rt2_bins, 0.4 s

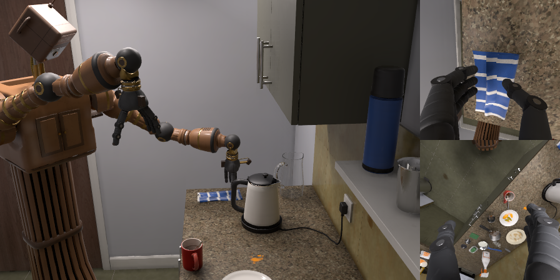R 680 2 556, 0 0 -100, 0 100 0, 126, tips 0 -75 145, 23 74 147, 0 74 147, -23 74 147. L 488 677 68, -11 9 -99, 74 -65 -14, 45, tips 0 32 145, 23 -31 147, 0 -31 147, -23 -31 147. Camera 1717 -712 986, -66 67 -35, 72 70 -3

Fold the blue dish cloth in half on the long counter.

0 128 128 128 128 128 128 0 128 128 128 128 128 128 128 128 128 128 128 128 126 122 128 141 140 133 162 128 128 128 128 128 128 128 128 128 128 128 128
